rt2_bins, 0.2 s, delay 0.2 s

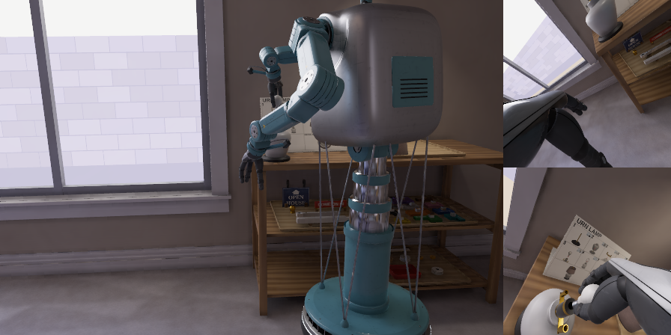R 508 79 990, 0 -1 -100, 61 -79 1, 19, tips 15 28 125, 23 59 125, 7 65 126. L 180 374 748, 0 0 -100, -100 0 0, 96, tips 15 12 123, 21 -106 124, 4 -106 125. Base. Camera -975 993 1097, 86 -46 -22, -47 -88 -2

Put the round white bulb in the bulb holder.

0 127 129 128 124 128 172 246 128 128 128 128 128 128 128 128 128 128 128 128 128 128 128 0 128 128 128 128 128 128 128 128 128 128 128 128
